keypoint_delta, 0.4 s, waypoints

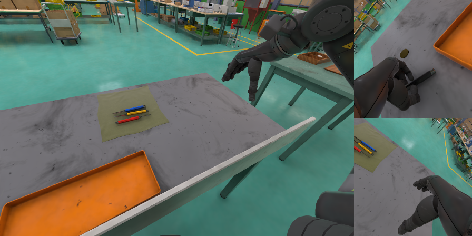R 198 203 367, 0 100 0, -39 0 92, 96, tips 15 -12 123, 21 106 124, 4 106 125, -13 107 122, -28 104 102. L -476 422 26, 0 100 0, 21 0 -98, 4, tips 18 -33 107, 18 -61 108, 6 -43 74, -10 -40 66, -21 -39 60. Base. Camera 427, 4 69 73, 100 -6 0

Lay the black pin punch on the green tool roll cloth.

L500508499499500503501500495t500498497i501507497m500500499r500500500l500500499 B500500500
